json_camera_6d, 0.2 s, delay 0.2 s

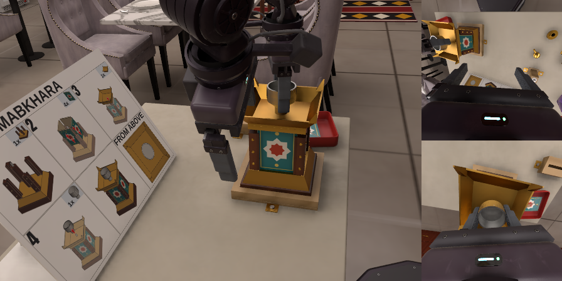R 134 -79 762, 8 85 52, 2 -53 85, 53. L 36 -9 525, 19 56 81, -24 82 -52, 110. Camera 1296, -8 -85 -53
{"right": {"position": [0.134, -0.079, 0.762], "rotation": [-0.996, 0.058, 0.061, 0.022, -0.528, 0.849], "gripper": 0.053}, "left": {"position": [0.036, -0.009, 0.525], "rotation": [0.952, 0.098, -0.291, -0.242, 0.822, -0.515], "gripper": 0.110}}

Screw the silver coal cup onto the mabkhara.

{"right": {"position": [0.134, -0.080, 0.762], "rotation": [-0.997, 0.060, 0.054, 0.014, -0.527, 0.850], "gripper": 0.068}, "left": {"position": [0.036, -0.010, 0.525], "rotation": [0.952, 0.098, -0.291, -0.242, 0.822, -0.515], "gripper": 0.110}}
